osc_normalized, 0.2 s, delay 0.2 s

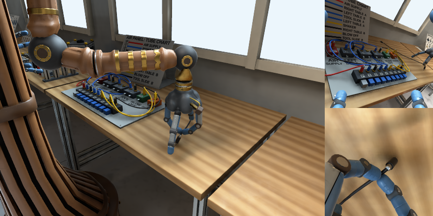R 342 -533 43, 1 0 -100, -39 92 -1, 0, tips 0 -9 165, 121 0 174, 0 10 166, -124 0 173. L 122 296 244, 84 -55 2, -19 -26 95, 195, tips 0 110 179, 110 0 179, 0 -109 179, -109 0 179. Camera -220 -1006 505, 63 64 -44, 72 -70 0

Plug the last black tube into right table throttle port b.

[-0.023, -0.003, 0.072, 0.000, 0.000, 0.000, 1.00, 0.000, 0.000, 0.000, 0.000, 0.000, 0.000, 0.000, 0.000, 0.000, 0.000, 0.000, 0.000, 0.000, 0.000, 0.000, 0.000, 0.000, 0.000, -1.00, 0.000, 0.000, 0.000, 0.000, 0.000, 0.000, 0.000, 0.000, 0.000, 0.000, 0.000, 0.000]
